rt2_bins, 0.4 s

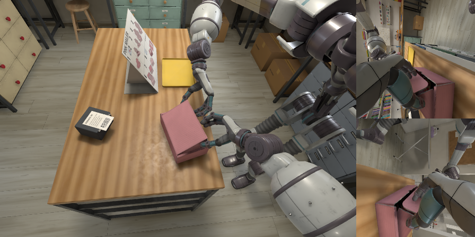R 530 -144 945, 64 39 -66, -52 85 -1, 64, tips 22 6 153, 30 76 154, 6 103 154. L 523 -3 945, 68 -32 -66, 44 90 2, 78, tips 22 -7 153, 30 -106 155, 6 -106 154. Base. Camera 774 295 1574, -21 -52 -83, -96 29 6

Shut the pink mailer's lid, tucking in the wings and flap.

0 125 127 119 130 114 128 150 128 128 128 128 128 128 128 128 128 125 128 119 129 126 127 122 128 126 128 128 128 128 128 128 128 128 128 128
